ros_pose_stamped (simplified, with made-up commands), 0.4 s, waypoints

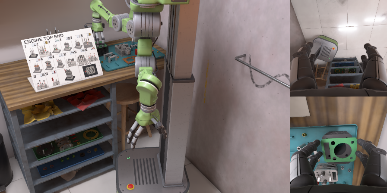R 331 -606 891, 6 3 -100, 42 -91 0, 94, tips 18 -55 147, 18 55 146, -18 56 146, -18 -56 146. L 96 468 924, 0 0 -100, 93 37 0, 126, tips 18 74 147, 18 -74 147, -18 -74 147, -18 74 147. Base. Camera 225 1472 1782, -10 -84 -54, -99 10 2
right_pose: {position: {x: 0.3309, y: -0.6063, z: 0.8906}, orientation: {x: -0.977, y: -0.212, z: -0.033, w: 0.008}}
right_gripper: {position: 0.0941}
right_thumb: {thumb_x: 0.0184, thumb_y: -0.0550, thumb_z: 0.1470}
right_index: {index_x: 0.0184, index_y: 0.0552, index_z: 0.1465}
right_middle: {middle_x: -0.0184, middle_y: 0.0560, middle_z: 0.1461}
right_ring: {ring_x: -0.0184, ring_y: -0.0555, ring_z: 0.1463}
left_pose: {position: {x: 0.0958, y: 0.4679, z: 0.9244}, orientation: {x: 0.560, y: 0.828, z: 0.000, w: 0.001}}
left_gripper: {position: 0.1261}
left_thumb: {thumb_x: 0.0184, thumb_y: 0.0740, thumb_z: 0.1466}
left_index: {index_x: 0.0184, index_y: -0.0741, index_z: 0.1465}
left_middle: {middle_x: -0.0184, middle_y: -0.0741, middle_z: 0.1465}
left_ring: {ring_x: -0.0184, ring_y: 0.0741, ring_z: 0.1465}
base: {forward: 0.0000, left: 0.0000, turn_left: 0.000}

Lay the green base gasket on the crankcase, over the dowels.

right_pose: {position: {x: 0.3310, y: -0.6071, z: 0.9114}, orientation: {x: -0.977, y: -0.212, z: -0.033, w: 0.009}}
right_gripper: {position: 0.0939}
right_thumb: {thumb_x: 0.0184, thumb_y: -0.0545, thumb_z: 0.1470}
right_index: {index_x: 0.0184, index_y: 0.0553, index_z: 0.1468}
right_middle: {middle_x: -0.0184, middle_y: 0.0557, middle_z: 0.1465}
right_ring: {ring_x: -0.0184, ring_y: -0.0560, ring_z: 0.1466}
